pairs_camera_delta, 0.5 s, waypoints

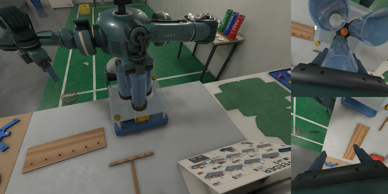R -402 -98 551, -1 65 76, 76 50 -42, 86. L -32 -61 559, -1 65 76, 94 -26 24, 71. Base. Camera 693, 1 -65 -76

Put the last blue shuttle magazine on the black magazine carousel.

R: position x=+0 y=+0 z=+0 | L: position x=+0 y=+2 z=+8 grip=-6 | base forward=+0 left=+0 turn_left=+0.0
